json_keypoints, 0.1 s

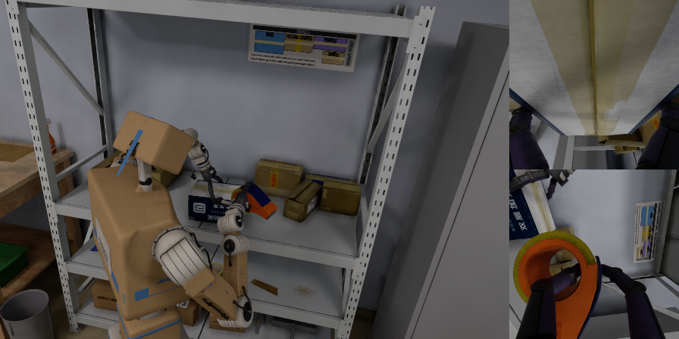R 423 54 296, 70 71 4, 9 -14 99, 20, tips 0 -23 145, 0 14 146. L 463 355 111, 37 -29 -88, 62 78 0, 126, tips 0 94 132, 0 -92 135. Base. Camera -257 -985 976, 51 75 -43, 84 -53 7
{"right": {"points": [338.2, -31.5, 292.0, 420.8, 56.4, 276.8, 424.4, 50.8, 315.9], "thumb": [0.0, -22.7, 145.5], "index": [0.0, 13.6, 146.1]}, "left": {"points": [419.2, 389.8, 216.5, 508.9, 411.9, 110.7, 417.8, 297.6, 110.5], "thumb": [0.0, 94.2, 131.5], "index": [0.0, -91.8, 134.8]}, "base": [0.0, 0.0, 0.000]}

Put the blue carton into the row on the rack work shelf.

{"right": {"points": [337.7, -31.2, 292.5, 421.1, 55.7, 284.8, 423.3, 52.2, 309.3], "thumb": [0.0, 7.1, 131.1], "index": [0.0, -22.4, 125.1]}, "left": {"points": [419.0, 389.3, 214.8, 508.8, 411.3, 109.0, 417.5, 297.2, 108.7], "thumb": [0.0, 71.7, 142.8], "index": [0.0, -52.3, 149.6]}, "base": [16.3, -0.6, -0.119]}
